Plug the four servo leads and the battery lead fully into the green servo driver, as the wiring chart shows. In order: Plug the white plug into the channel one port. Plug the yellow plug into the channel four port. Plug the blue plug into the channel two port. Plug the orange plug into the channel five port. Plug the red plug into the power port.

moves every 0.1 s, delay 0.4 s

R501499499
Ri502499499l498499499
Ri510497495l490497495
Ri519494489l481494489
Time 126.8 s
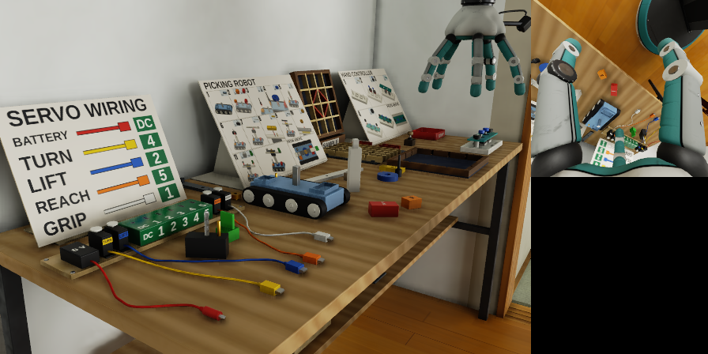C515 R602517486500600500422500437158t500410647i585472647m553573647r447573647l415472647e627370435

Ri518494489l482494489
Ri516495489l484495489
Ri512496490l488496490
hold
Ri505499496l495499496
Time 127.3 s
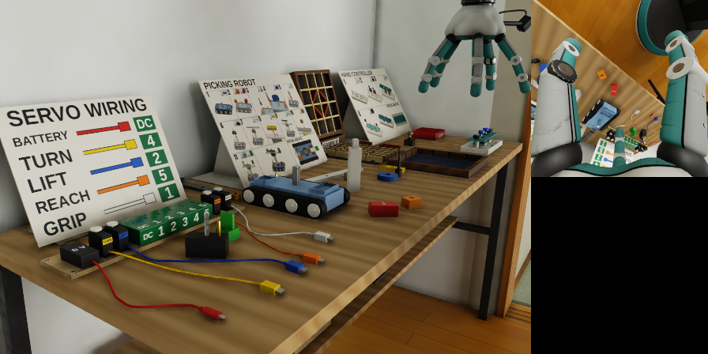C515 R602517486500600500422500437158t500410647i597468641m553573647r447573647l403468641e627370434

Ri502500499l498500499
Ri501500500l499500500 B503503500
B510511500
B520521500
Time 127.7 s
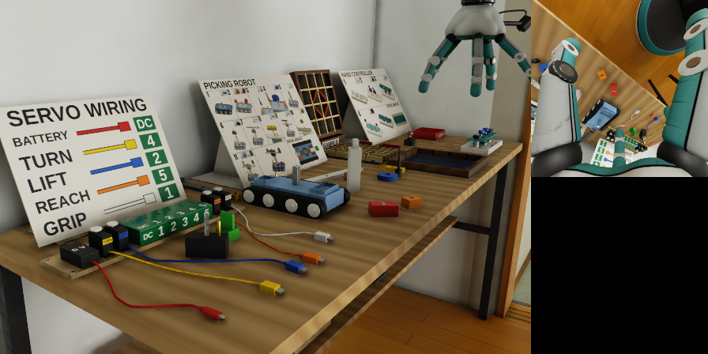C515 R602517486500600500422500437158t500410647i611464630m553573647r447573647l389464630e627370434

B529530500
B536538500
B540543500
B542545501
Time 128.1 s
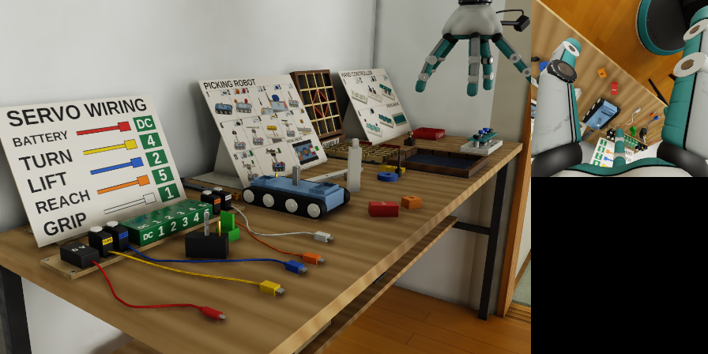C515 R599517486500600500422500437158t500410647i613464629m553573647r447573647l387464629e624370435

B541543501
B538539500
B532533500
B524525500
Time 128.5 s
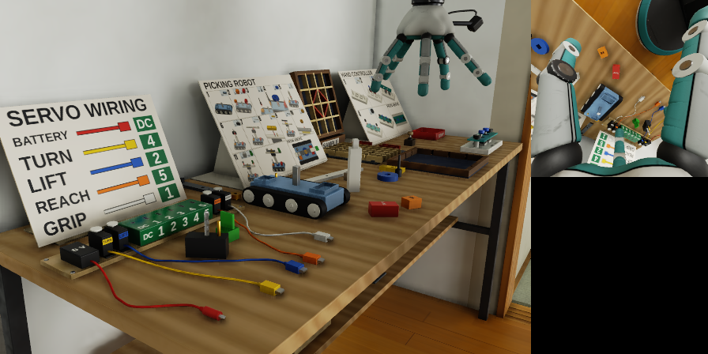C515 R575517488500600500422500437158t500410647i613464629m553573647r447573647l387464629e604370436

B514515500
hold
hold
hold
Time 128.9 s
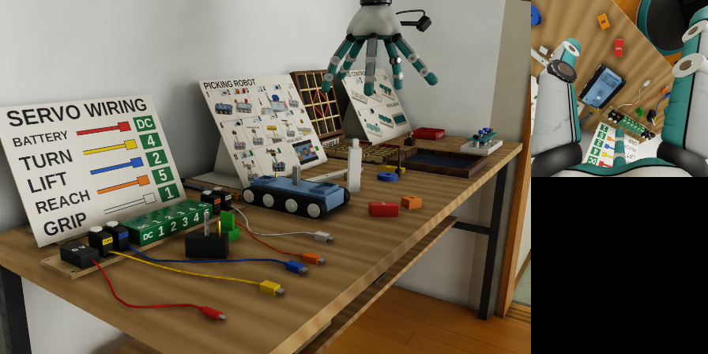C515 R553517490500600500422500437158t500410647i613464629m553573647r447573647l387464629e580370438

hold
hold
hold
hold
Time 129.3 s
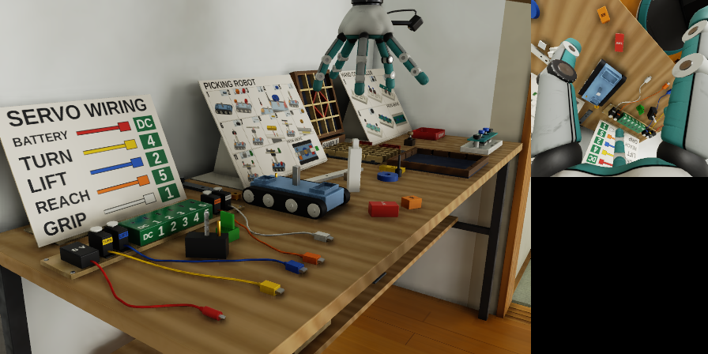C515 R551517490500600500422500437158t500410647i613464629m553573647r447573647l387464629e575369438

hold
hold
R501503500e500504501
R501510500e500511501
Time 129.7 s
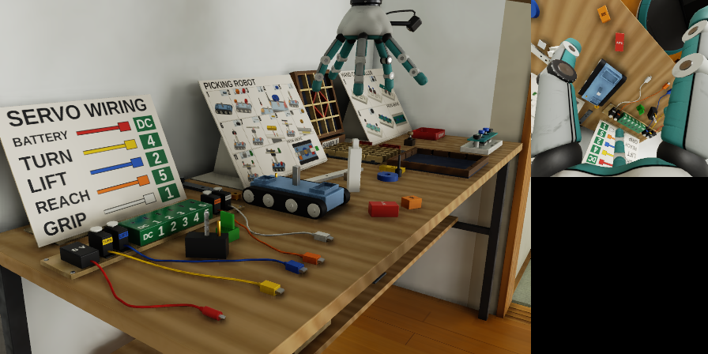C515 R550517490500600500422500437158t500410647i613464629m553573647r447573647l387464629e575370439

R501518499e499519501
R501524499e499523502
R501526499e498525503
R501523500e499523502
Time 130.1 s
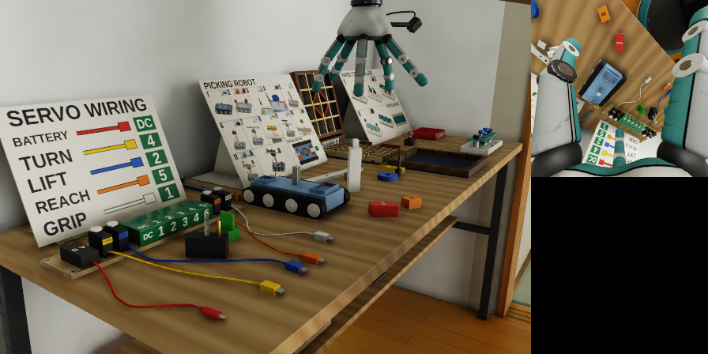C515 R550518490500600500422500437158t500410647i613464629m553573647r447573647l387464629e575370439

R501519500e500521500
R501519499e500521500
R501517499e500520499
R501511499e502515496
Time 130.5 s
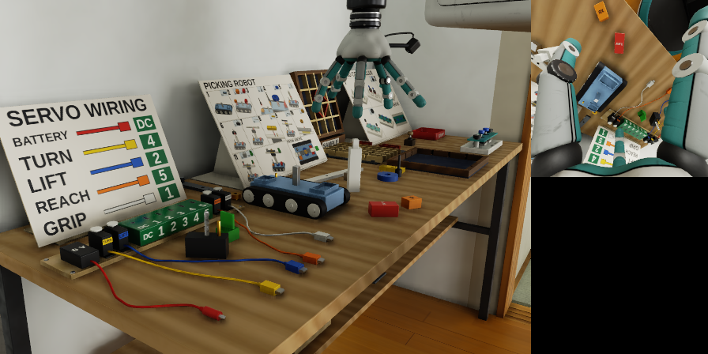C515 R550529490500600500422500437158t500410647i613464629m553573647r447573647l387464629e575379440

hold
hold
hold
hold
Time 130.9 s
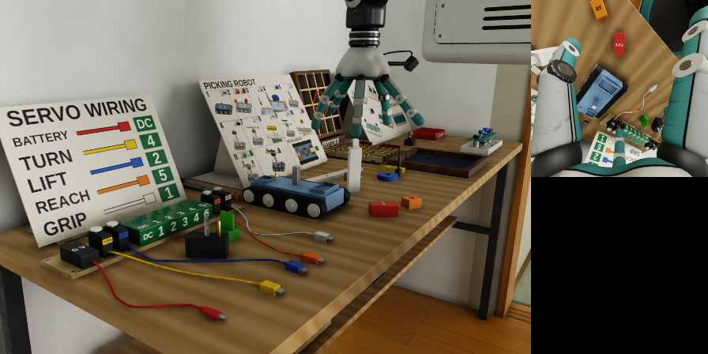C515 R550536490500600500422500437158t500410647i613464629m553573647r447573647l387464629e575388439

hold
R498503496500508500500t500503500m498498500r502498500
R496507492500518500500t500507500m496495500r504495500
R493511488500527500500t500510500m495492500r506492500
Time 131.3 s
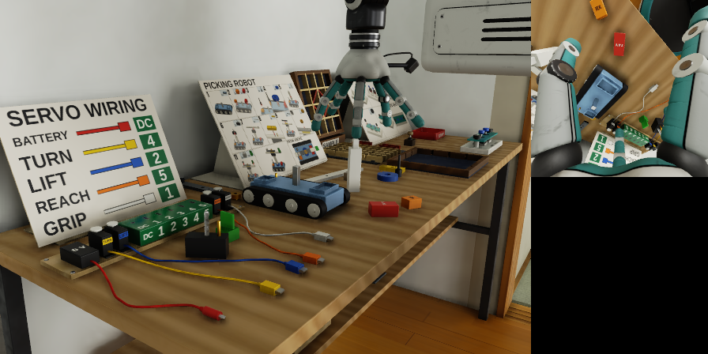C515 R550537490500600500422500437158t500410647i613464629m553573647r447573647l387464629e575390438

R491514486500534500500t500511500m494491500r506491500
R490516484500540500500t500509500m494491500r506491500
R489517482500543500500t500507500m493491500r506491500
R489517481500544500500t500505500m494491500r506491500
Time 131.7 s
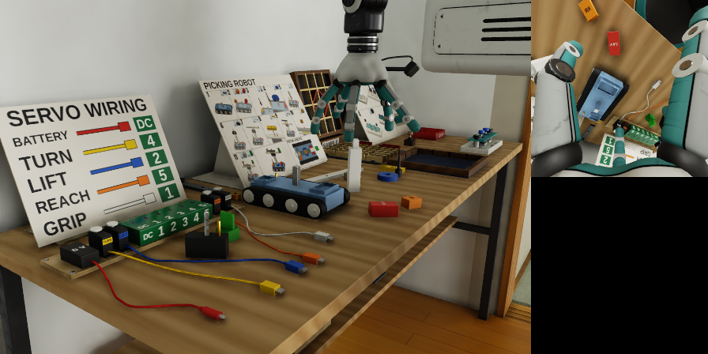C515 R549539488500600500413500452155t500415647i613464629m550569647r450569647l387464629e574390439

R489518481501545501500t500505500m493491500r506491500
R489517482501545501500t500506500m494491500r507491500
R489518482500545500500t500507500m493491500r507491500
R489517482500544500500t500508500m493491500r507491500
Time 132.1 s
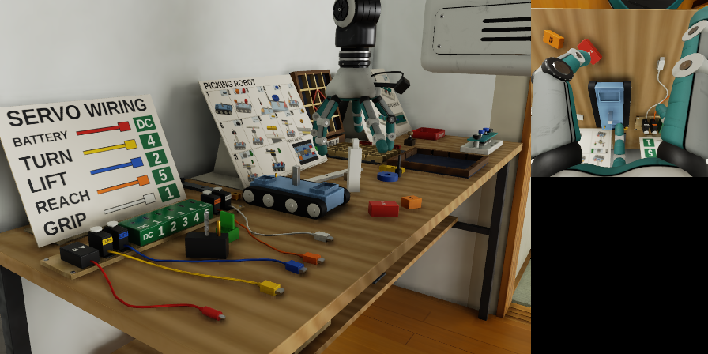C515 R544546481501600500400501509129t500426647i613464629m542558647r458558647l387464629e569393440

R489518481500544501500t500508500m493491500r507491500
R489517481500545501500t500508500m493491500r507491500
R489517481500545501500t500508500m493490500r507490500
R489517482500545500500t500508500m493490500r507490500
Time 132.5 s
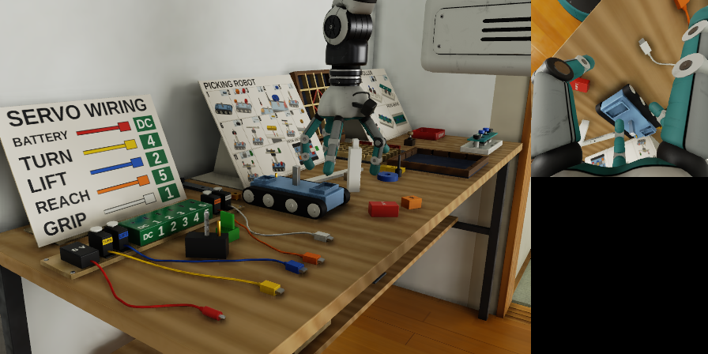C515 R539554473501600500427500568107t500434647i613464629m535548647r465548647l387464629e563397440

R489518482500544500500t500509500m493490500r507490500
R489518482500544501500t500511500m493490500r507490500
R490517482500544501500t500511500m493490500r507490500
R491515484500540500500t500512499m493490499r507490499
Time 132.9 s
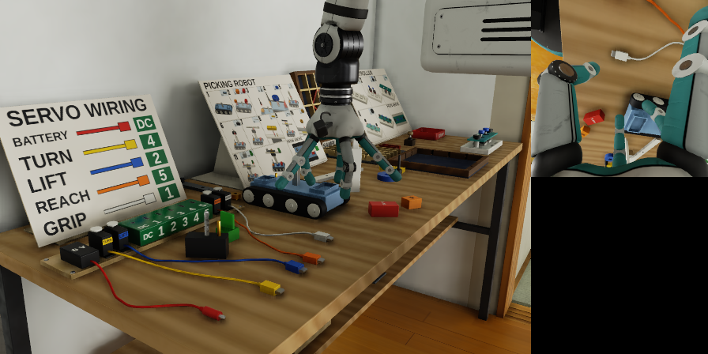C515 R533562465500600500485500599083t500443647i613464629m527537647r473537647l387464629e556402441

R492513486500535500500t500511499m496495499
R493510489500527501500t500512500m496495500r504495500
R496507492500520501500t500511500m497496500r503496500
R498503496500510500500t500511500
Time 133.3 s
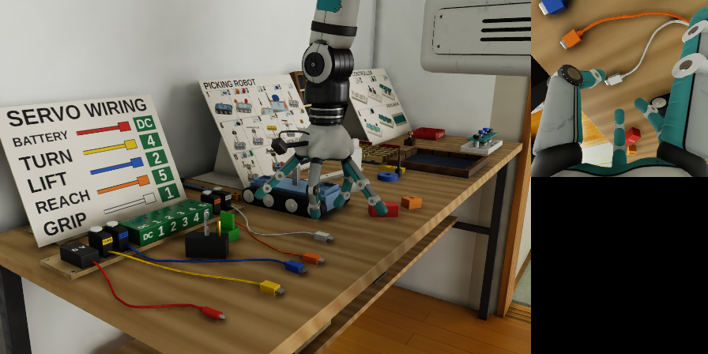C515 R529569459500600500540500591060t500454647i613464629m520527647r480527647l387464629e548408440

R500500498500503500500t500503499m498497499r502497499
Rt500511495i498500502m493490495r507491495l502500502
R502499500t500502500i500499500m500499500r500501500l500499500
Rt500502501m501501501r499502501
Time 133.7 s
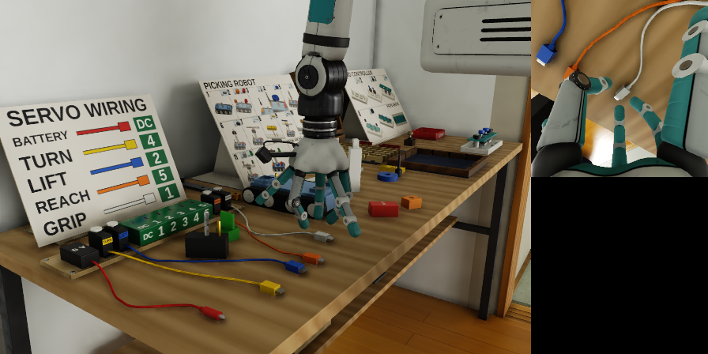C515 R525574453500600500576500565037t500470647i613464629m514520647r486519647l387464629e543412438

Rt500499503i501500499l499500499
Rt500505498i499501501m497496498r503495498l501501501
Rt500501500i501500499m501501500r499501500l499500499
hold
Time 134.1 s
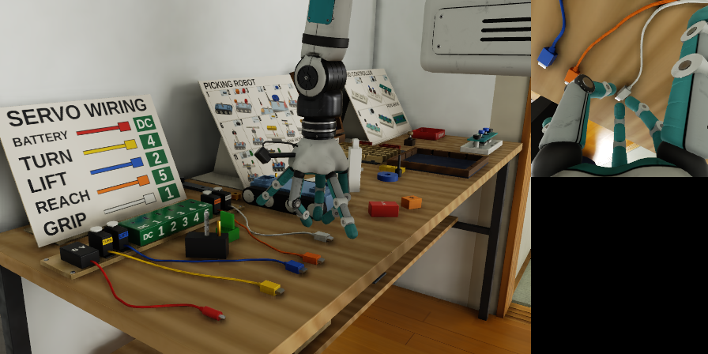C515 R525574453500600500576500565022t500478644i612463630m510514644r490514644l388463630e543412438

Ri503499497l497499497
Rt500499501m501502501
hold
hold
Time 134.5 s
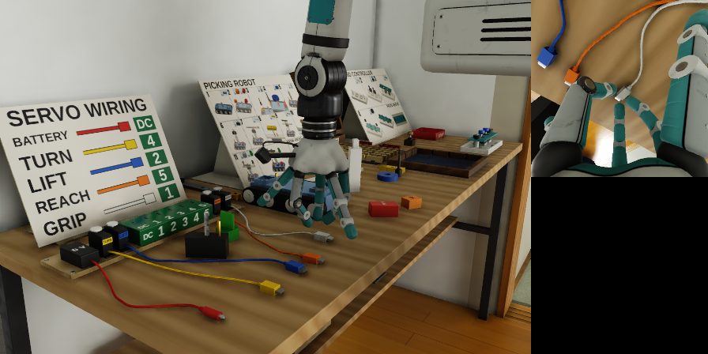C515 R525574453500600500576500565024t500479645i610464632m512516645r489516645l390464632e543412438

R502499500
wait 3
R505505503500493500500
R508510506500486500500
R509512507500485500500
R507511506500487501500
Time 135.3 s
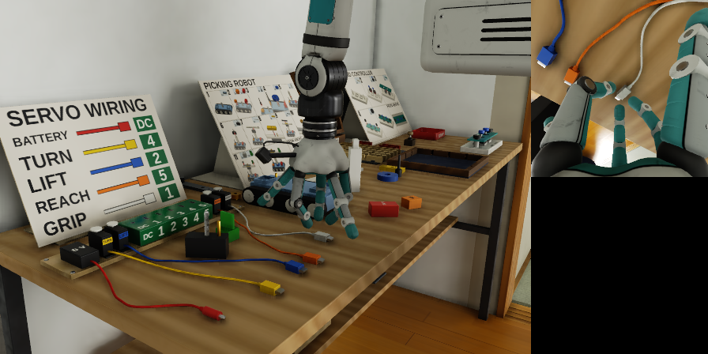C515 R526574453500600500576500565030t500477647i611464631m513518647r486519646l389464631e543412438

R505510503500492501500
R503508501500496500500
R502508500
R501508500
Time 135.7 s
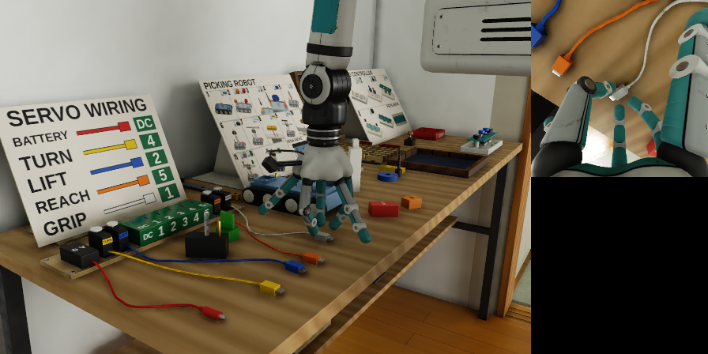C515 R528578456501600500563500577030t500477647i611464631m513518647r486519646l389464631e543415441

R501505500
hold
hold
R501502500r500500501
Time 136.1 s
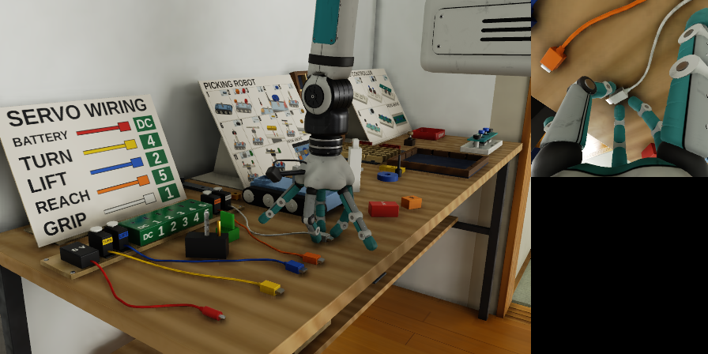C515 R529582456500600500559500581029t500478646i611464631m513518646r486519646l389464631e542419444

R501501500t500499501
hold
Rm501501501
hold
hold
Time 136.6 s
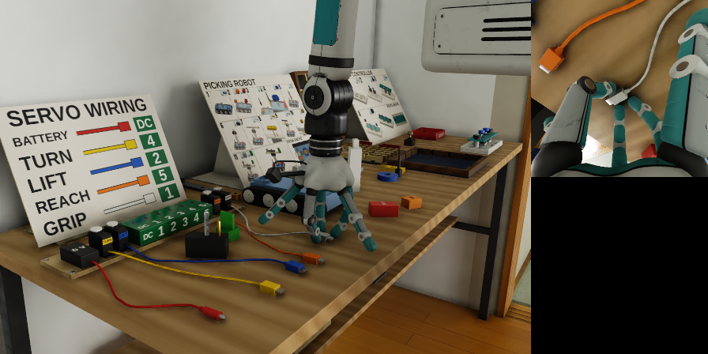C515 R529582456500600500559500581029t500478646i611464631m513518646r486519646l389464631e542419444

Rt500503500m499498500r502497500
Rt500505500m497496500r503496500
R501501500
Rt500505500m497496500r503496500
R502501499t500505500m497496500r503496500
Rt500505500m497496500r503496500
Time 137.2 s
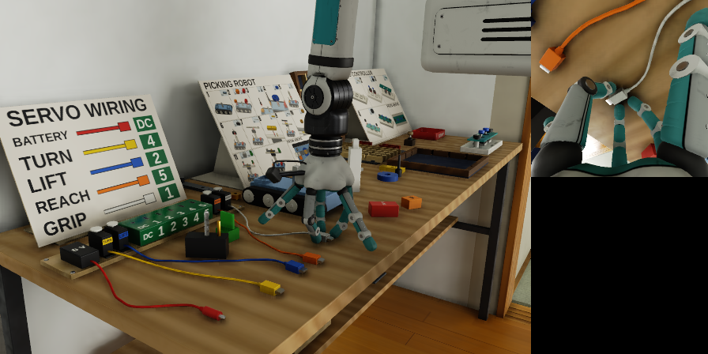C515 R529582456500600500559500581027t500479647i611464631m513518647r487518647l389464631e542419444

Rt500501500m500499500r501499500
Rt500504498i501500499m498497498r502497498l499500499
Rt500506496i497501502m497496496r503495496l503501502
Ri495502504m497496497r503496497l505502504
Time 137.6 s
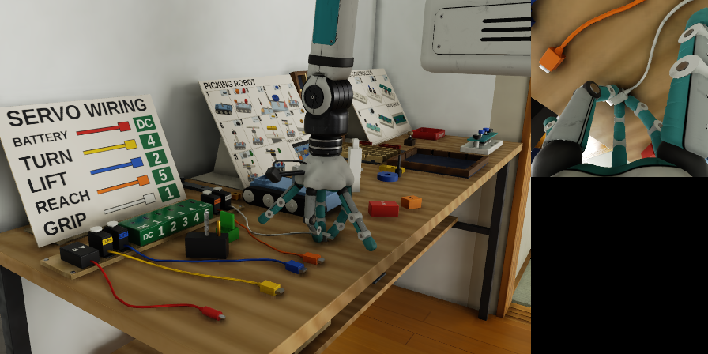C515 R529582456500600500559500581017t500484647i611464631m510514647r490514647l389464631e542419444

Rt500507497i495502505m497495498r503495498l505502505
Rt500506497i497501502r502495498l503501502
hold
Ri498500501m499495498l502500501
Ri495501503r501495498l505501503
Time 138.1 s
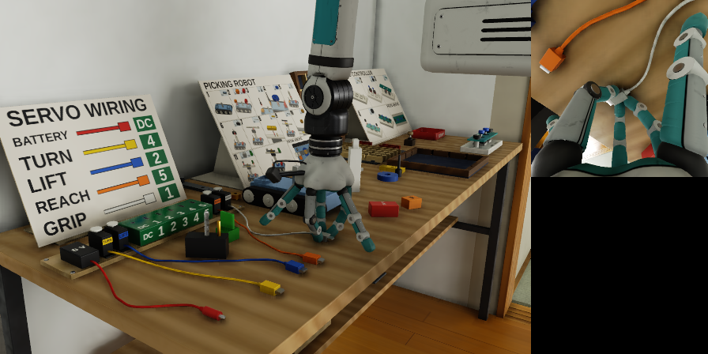C515 R529582456500600500559500581015t500485647i608465633m508513646r491513646l392465633e542419444

R500496500i494502504l506502504
R499487502
R494480507i496502503m500495498l504502503
R487478512
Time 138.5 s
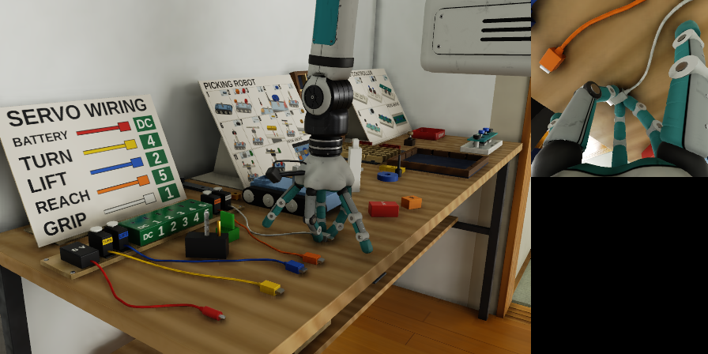C515 R529582456500600500559500581014t500485647i603467637m508512646r492513647l397467637e542419444

R478479519500501500500
R470479526500502500500
R465482532i500500499r501495498l500500499
R461487535500501500500
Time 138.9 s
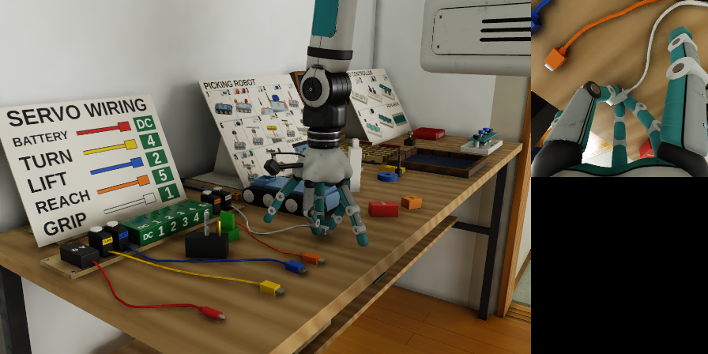C515 R527577458500600500559500581014t500485647i597469641m508512646r491513647l403469641e544415442

R459492536500502500500
R458495537i498500501m500495498r500494498l502500501
R461497535501501501500
R466500531501501501500
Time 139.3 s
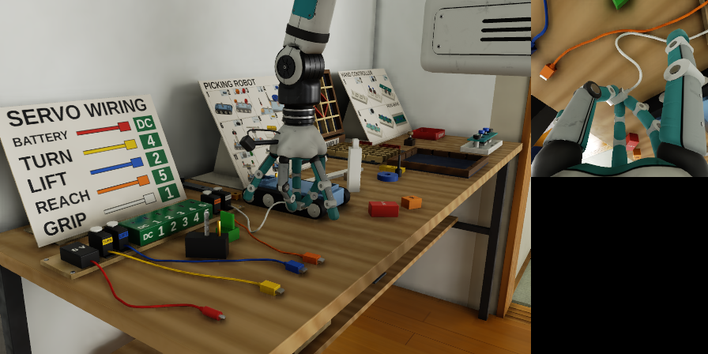C515 R515569468500600500560500580014t500484647i595469643m508512646r491513647l405469643e544413441

R472501525
R479502519500501501500
R487501512
hold
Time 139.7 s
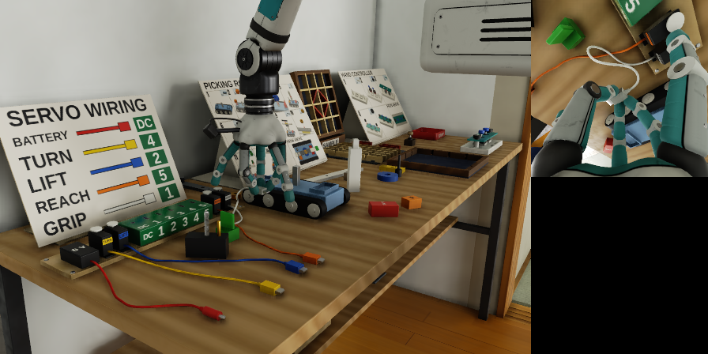C515 R497567484501600500562500579014t500484647i594469642m508512646r491512647l406469642e541421444

hold
hold
R501499500
hold
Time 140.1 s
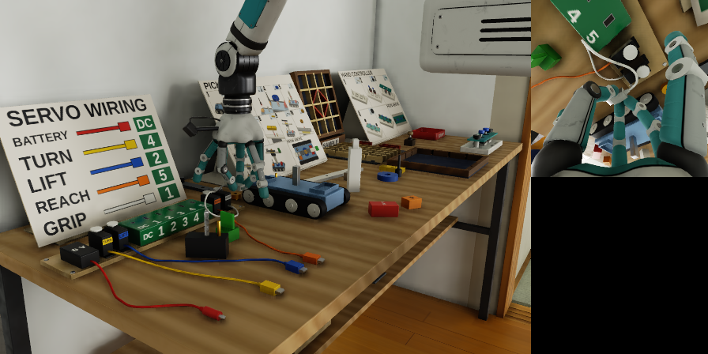C515 R488568492500600500563500578014t500484647i593470643m508512646r491512647l407470643e538429446

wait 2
R502502500500498500500t500507497m501495498
R502506500500496500500
R502507500500495500500
R501506500500495500500
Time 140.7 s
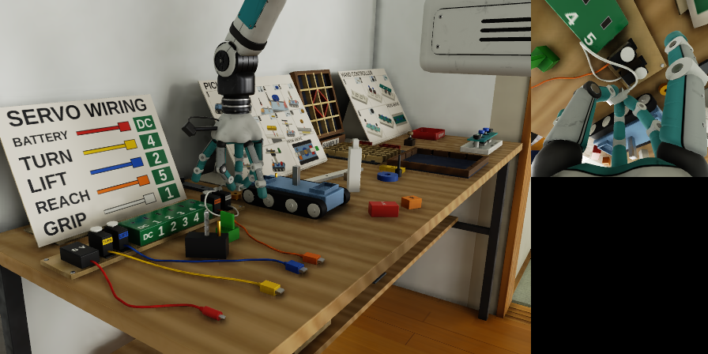C515 R487568492500600500563500578014t500484647i593470643m508512646r491512647l407470643e538430446

R501507500
R502508499
R502507499
R501506500
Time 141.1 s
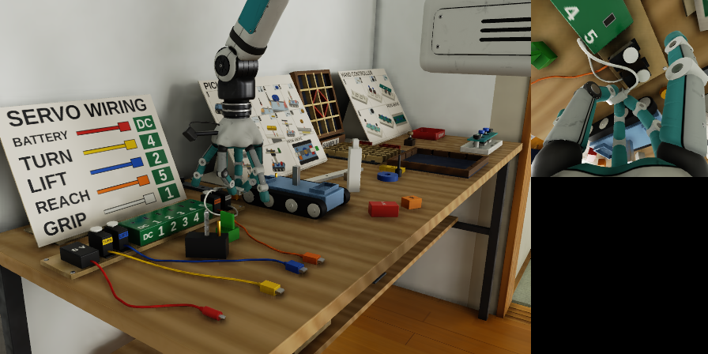C515 R488571493500600500558500581014t500484647i593470643m509512646r491512647l407470643e538431446

R500505501
R500504501
R499504501r504497498
R499503501
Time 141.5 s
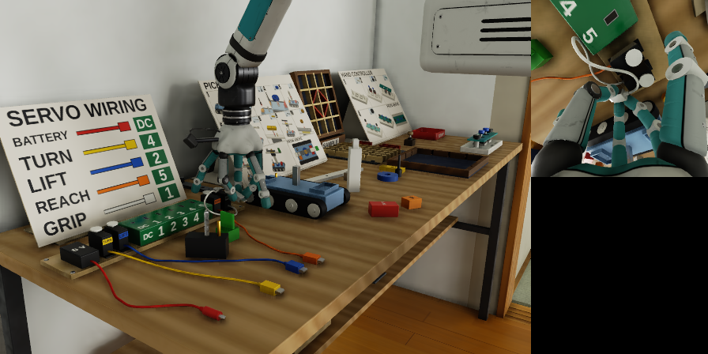C515 R488574492500600500557500582014t500484647i593470643m509511646r491512647l407470643e537434447

R499503502m494496497
R499502502
R499501501
hold
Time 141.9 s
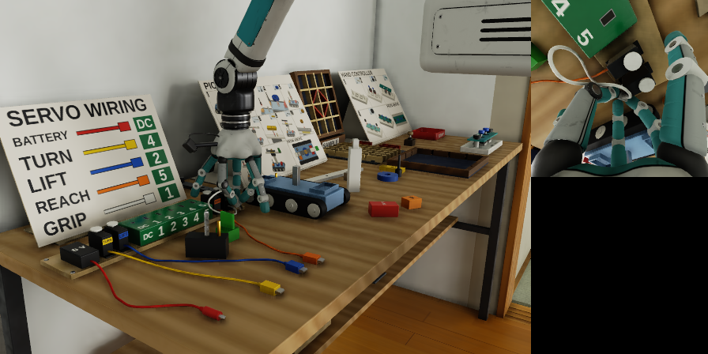C515 R487576493500600500557500582011t500486646i593470643m511512647r492508645l407470643e536436447

hold
hold
R503498499
R505495497
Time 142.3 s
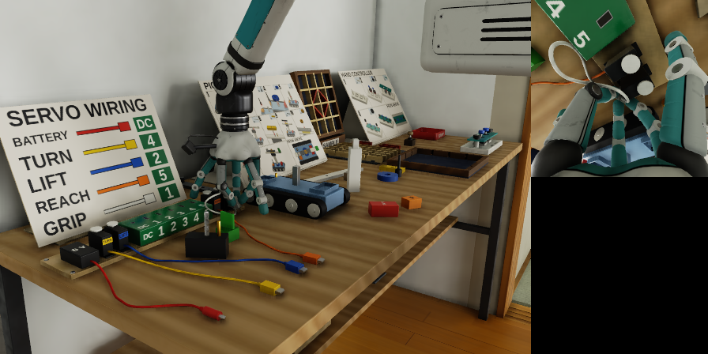C515 R487577493501600500557500582011t500487646i593470643m509513647r492508645l407470643e536438447

R505489497t500504498i501500500r502500499l499500500
R503482498500499500500t500503499i503499498m497496498r501501500l497499498
R500476498500494500500i504499498l496499498
R497473496500487500500i504499497l496499497
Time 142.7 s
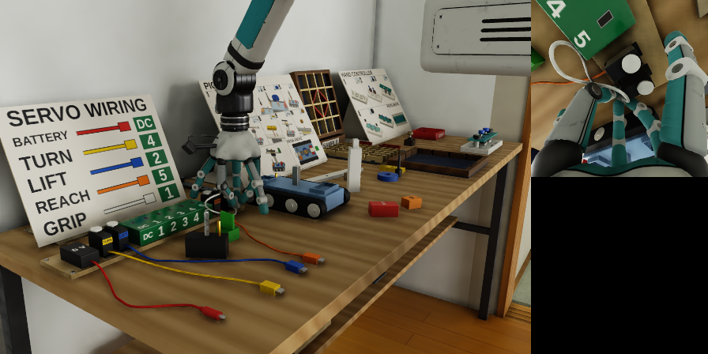C515 R487577493500600500557500582011t500487646i593470643m509513647r493508645l407470643e536438447

R492476493500474501500
R487482490500462501500
R485489488500456501500t500504497m496495497r501499499
R484494489500455501500t500505497i499500501m496494497l501500501
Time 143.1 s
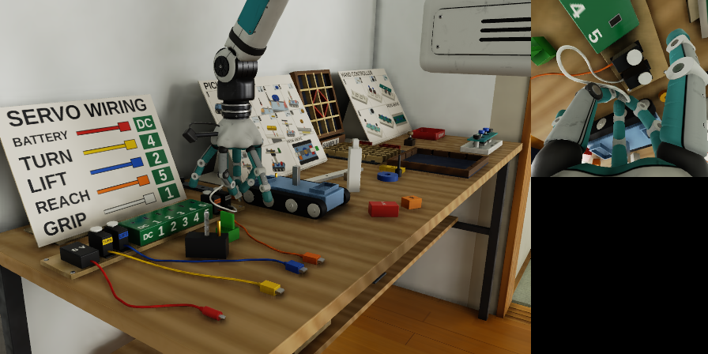C515 R487569492500600500552500586012t500487647i596469642m510513647r493509645l404469642e537432446

R484497489499456501500i498501502r502499499l503501502
R485499489499456501500i497501502
R486501490499460501500i497501502l503501502
R488504491499465501500i497501501
